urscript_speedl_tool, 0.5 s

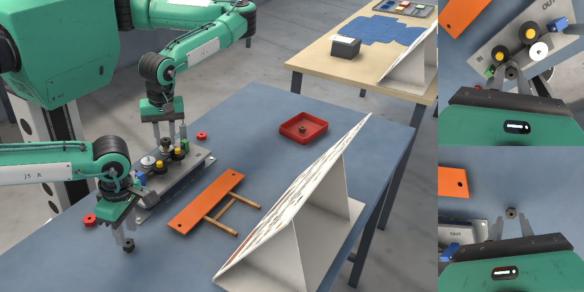R -212 657 600, 0 100 0, -34 0 -94, 36. L -151 598 885, 1 100 -1, -99 1 -16, 27. Base. Camera 713, 0 57 82, 100 1 0

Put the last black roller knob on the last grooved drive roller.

speedl(in_tool([0.001, 0.001, 0.024, 0.00, 0.00, 0.00]), a=5) # right
rq_move(171) # right
speedl(in_tool([0.000, 0.001, 0.000, 0.00, 0.00, 0.07]), a=5) # left
rq_move(157) # left
set_base([0.000, 0.000, 0.000])
